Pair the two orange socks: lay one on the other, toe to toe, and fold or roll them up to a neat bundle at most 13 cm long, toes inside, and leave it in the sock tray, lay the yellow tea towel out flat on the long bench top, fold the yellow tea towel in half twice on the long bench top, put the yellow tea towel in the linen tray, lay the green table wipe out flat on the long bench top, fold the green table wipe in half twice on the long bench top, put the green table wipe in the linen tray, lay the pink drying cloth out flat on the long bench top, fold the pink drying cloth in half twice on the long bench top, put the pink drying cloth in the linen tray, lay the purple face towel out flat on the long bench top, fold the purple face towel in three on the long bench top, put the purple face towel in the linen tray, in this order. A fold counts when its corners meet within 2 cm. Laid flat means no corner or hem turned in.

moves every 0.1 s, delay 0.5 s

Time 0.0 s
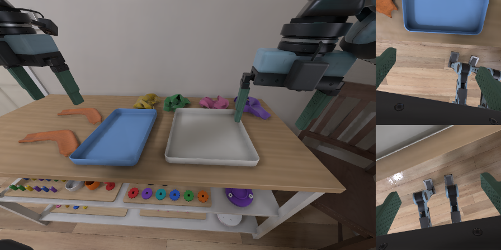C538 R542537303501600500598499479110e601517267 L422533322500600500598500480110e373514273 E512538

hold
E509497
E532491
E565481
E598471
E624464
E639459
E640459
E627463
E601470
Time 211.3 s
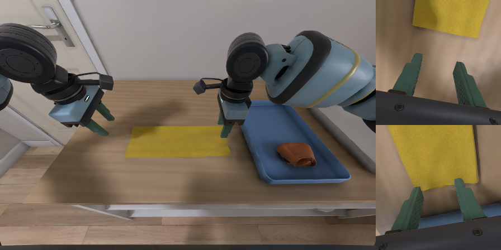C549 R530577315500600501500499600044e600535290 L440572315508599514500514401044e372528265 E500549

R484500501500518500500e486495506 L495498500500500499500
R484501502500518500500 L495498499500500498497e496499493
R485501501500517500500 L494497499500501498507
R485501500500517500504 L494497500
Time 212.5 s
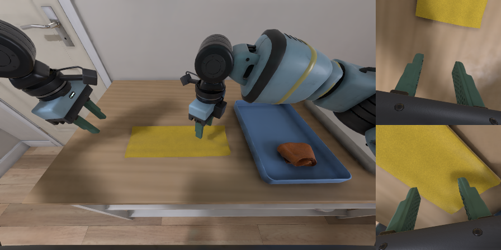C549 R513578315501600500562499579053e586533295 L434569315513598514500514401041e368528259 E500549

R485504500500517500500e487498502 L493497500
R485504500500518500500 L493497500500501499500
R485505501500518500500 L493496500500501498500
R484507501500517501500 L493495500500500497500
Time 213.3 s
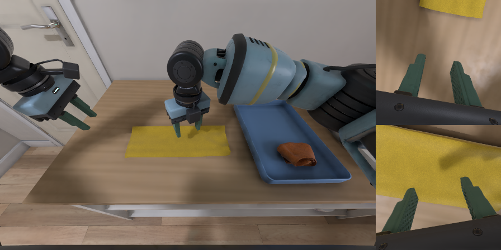C549 R499581316501600500593499536060e574533297 L428567315518597514500514401036e365529254 E500549

R496517500500509500500e497505501 L494499500500500497500
R498514500 L496499500500500498500e498500495
R500508500 L497499500
hold
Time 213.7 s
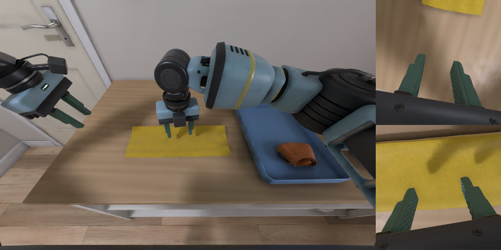C549 R493586316501600500599499511060e568536298 L425565315523596514500514401036e363530251 E500549

hold
hold
R500503500
R500506500
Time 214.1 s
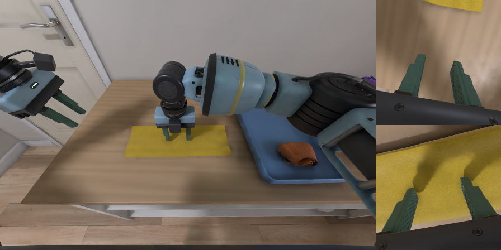C549 R492591316501600500600499503060e567538298 L423564315525596514500514401036e362530249 E500549

R500508500
R500507499
R500506499
R500506499500500500494
hold
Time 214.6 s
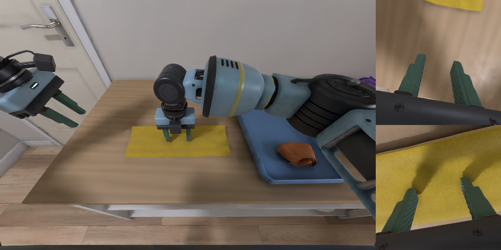C549 R492593316501600500600499503060e567538298 L423564315525596514500514401036e362530249 E500549

R500506499500500500494
hold
R501506500499500499493
hold
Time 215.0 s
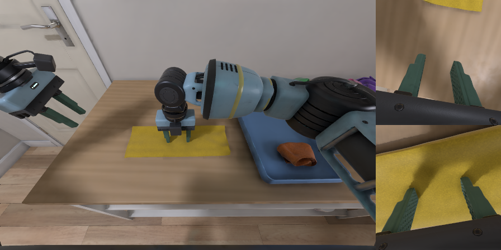C549 R492593316501600500600499503060e567539298 L423564315525596514500514401036e362530249 E500549

hold
hold
R500506500500500500493
hold
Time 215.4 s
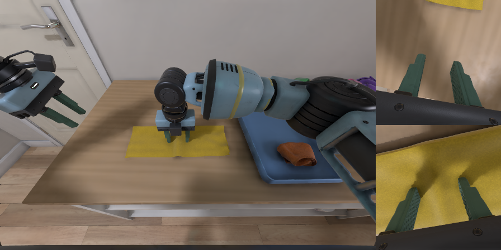C549 R492593316501600501600499503047e567539298 L423564315525596514500514401036e362530249 E500549

hold
hold
R501506500499500500492
hold
